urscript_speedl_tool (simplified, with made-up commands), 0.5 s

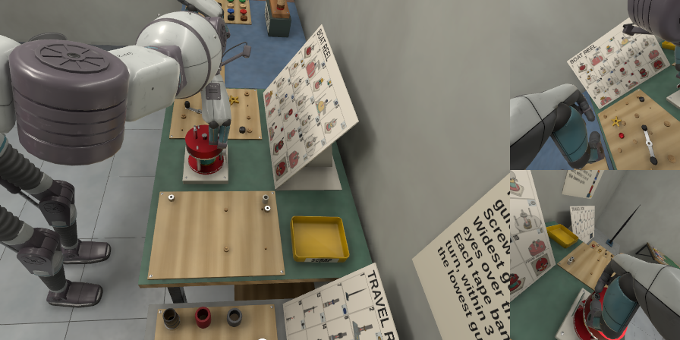R -44 622 593, 0 100 0, 13 0 -99, 6, tips 24 38 133, 27 76 134, 9 53 87. L -102 540 902, 0 100 -1, -100 0 -7, 13, tips 24 -35 134, 26 -81 135, 9 -54 93. Base. Camera 728, 6 78 62, 100 -8 0

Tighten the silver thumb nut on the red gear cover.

right: speedl(in_tool([0.005, 0.002, 0.000, 0.02, 0.00, -0.97]), a=5)
right: rq_move(240)
right: set_thumb([0.000, 0.000, 0.000])
right: set_index([0.000, 0.002, 0.002])
right: set_middle([0.000, 0.001, 0.006])
left: speedl(in_tool([0.000, 0.000, 0.000, 0.00, 0.00, 0.00]), a=5)
left: rq_move(226)
left: set_thumb([0.000, 0.000, 0.000])
left: set_index([0.000, 0.000, 0.000])
left: set_middle([0.000, 0.000, 0.000])
set_base([0.000, 0.000, 0.000])
